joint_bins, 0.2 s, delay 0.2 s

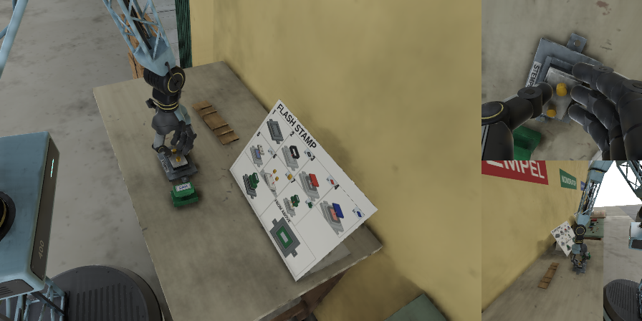R joints -41 37 -2 125 4 18 4, 463 329 864, 0 0 -100, 85 52 0, 22, tips 0 -24 176, 30 21 178, 0 22 178, -30 21 178. Torso joints 554. Base. Camera 423 -394 1616, 24 62 -75, 96 -28 8

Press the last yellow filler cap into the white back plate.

128 128 128 128 128 128 128 23 128 126 128 128 127 128 128 127 128 128 126 128 128 128 128 128
